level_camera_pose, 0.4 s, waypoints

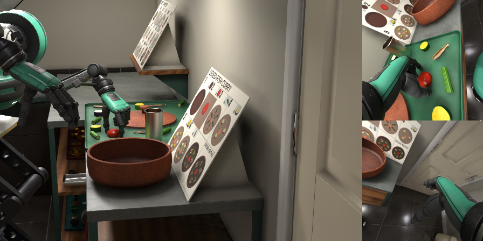R -289 334 1197, 1 100 0, 100 -1 -9, 96, tips 15 -12 123, 21 106 124, 4 106 125, -13 107 122, -28 104 102. L -228 563 1875, -1 100 -1, -70 0 71, 40, tips 15 -9 125, 15 -84 125, 6 -44 75, -10 -40 67, -21 -39 60. Base. Camera 582, 0 27 96, 100 0 0
R428584549501600500600499491096t500500500i500500500m500500500r500500500l500500500 L443641719499600499430500571040t500500500i500500500m500500500r500500500l500500500 B500500500

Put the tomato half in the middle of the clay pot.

R428584549500600500600500491096 L443641719499600499430500571034t500496500i500505500m500500501r499500500l501501500
